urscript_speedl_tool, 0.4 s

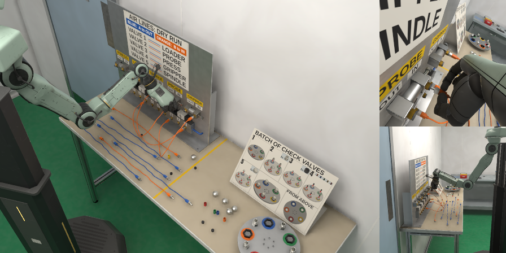R -106 1277 1439, 10 97 22, 74 7 -67, 0, tips 23 43 129, 26 68 131, 8 54 76, -14 52 68. Base. Camera 1464, 0 70 71, 100 0 0

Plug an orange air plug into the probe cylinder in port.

speedl(in_tool([0.019, -0.001, 0.000, 0.01, -0.03, -0.01]), a=5)
rq_move(254)
set_thumb([0.000, 0.008, -0.005])
set_index([0.001, -0.005, -0.005])
set_middle([0.000, 0.000, 0.000])
set_ring([0.000, 0.000, 0.000])
set_base([0.000, 0.000, 0.000])
